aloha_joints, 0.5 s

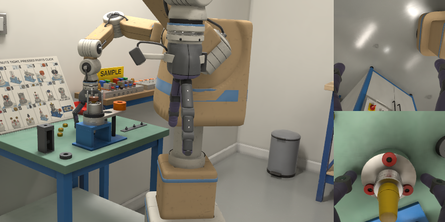R joints 103 43 -124 113 -63 -2 -41, 347 -310 28, 0 0 -100, -96 -29 0, 93, tips 0 -56 146, 0 54 147. L joints 134 22 70 99 84 39 -130, 146 616 285, 0 0 -100, 0 -100 0, 126, tips 0 75 146, 0 -74 147. Torso joints 520. Base. Camera 257 1225 473, -14 -96 -24, -99 13 5
[2.335, 0.381, 1.227, 1.727, 1.458, 0.675, -2.271, 1.00, 0.000, 0.075, 0.146, 0.000, -0.074, 0.147, 1.796, 0.755, -2.159, 1.964, -1.103, -0.026, -0.709, 0.73, 0.000, -0.056, 0.146, 0.000, 0.054, 0.147, 0.520, 0.000, 0.000, 0.000]

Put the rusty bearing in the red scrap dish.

[2.336, 0.382, 1.226, 1.727, 1.458, 0.675, -2.272, 1.00, 0.000, 0.075, 0.146, 0.000, -0.074, 0.147, 1.906, 0.766, -2.107, 2.032, -1.193, 0.066, -0.650, 0.73, 0.000, -0.055, 0.146, 0.000, 0.054, 0.147, 0.520, 0.000, 0.000, 0.000]
